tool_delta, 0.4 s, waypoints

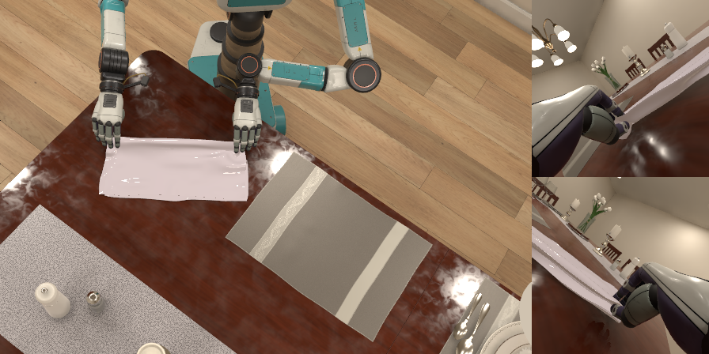R -230 1523 757, -1 82 -58, 0 -58 -82, 0, tips 14 36 122, 21 51 120, 3 50 124, -13 48 120, -28 50 106. L 108 1524 768, 0 82 -57, 0 57 82, 0, tips 18 -46 121, 21 -61 122, 4 -50 124, -12 -49 119, -28 -52 107. Camera 1557, 11 91 40, 99 -12 0

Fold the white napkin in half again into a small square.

R500506498503500500500t502513495i499495498m501495497r500500500 L500496497497500500500t498491496i500503499m501505498l500500500
